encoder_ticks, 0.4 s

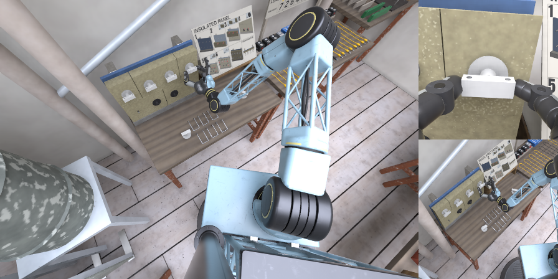R joints 6 70 36 116 -27 -74 59, 744 412 280, 76 64 -2, 64 -76 1, 53, tips 0 -40 175, 30 95 177, 0 37 178, -30 94 176. Torso joints 638. Base. Camera 0 212 1016, 41 6 -91, 14 -99 0
2117,2841,2461,3372,1745,1210,2717,53,0,-40,175,30,95,177,0,37,178,-30,94,176,638,0,0,2048

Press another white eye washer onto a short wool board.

2112,2843,2463,3358,1748,1219,2719,39,0,-18,170,30,94,177,0,5,167,-30,94,176,638,0,0,2048
